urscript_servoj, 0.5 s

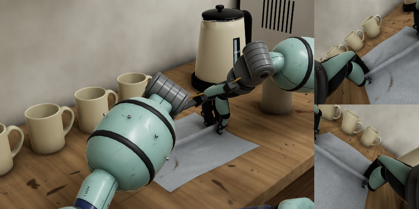R joints 66 40 -66 115 41 -92 68, 555 -146 15, 0 0 -100, 100 -7 0, 9, tips 15 32 124, 21 56 126, 4 55 125, -12 51 122. L joints 66 28 -66 107 38 -91 62, 572 63 15, 1 0 -100, -100 7 -1, 6, tips 15 -31 125, 21 -52 126, 4 -52 126, -12 -52 122. Torso joints 274. Camera -15 519 514, 68 -58 -45, -66 -75 -4
servoj([1.1500, 0.7039, -1.1443, 2.0112, 0.7145, -1.6012, 1.1856]) # right
rq_move(232) # right
set_thumb([0.015, 0.032, 0.124]) # right
set_index([0.021, 0.056, 0.126]) # right
set_middle([0.004, 0.055, 0.125]) # right
set_ring([-0.012, 0.051, 0.122]) # right
servoj([1.1578, 0.4878, -1.1481, 1.8750, 0.6630, -1.5920, 1.0862]) # left
rq_move(239) # left
set_thumb([0.015, -0.031, 0.125]) # left
set_index([0.021, -0.052, 0.126]) # left
set_middle([0.004, -0.052, 0.126]) # left
set_ring([-0.012, -0.052, 0.122]) # left
set_torso([0.274])

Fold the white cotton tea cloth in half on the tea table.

servoj([1.1440, 0.7051, -1.1494, 2.0068, 0.7112, -1.5950, 1.1837]) # right
rq_move(255) # right
set_thumb([0.015, 0.041, 0.124]) # right
set_index([0.021, 0.047, 0.125]) # right
set_middle([0.004, 0.047, 0.125]) # right
set_ring([-0.012, 0.047, 0.122]) # right
servoj([1.1527, 0.4870, -1.1535, 1.8667, 0.6594, -1.5857, 1.0840]) # left
rq_move(255) # left
set_thumb([0.015, -0.044, 0.125]) # left
set_index([0.021, -0.046, 0.125]) # left
set_middle([0.004, -0.047, 0.126]) # left
set_ring([-0.012, -0.047, 0.122]) # left
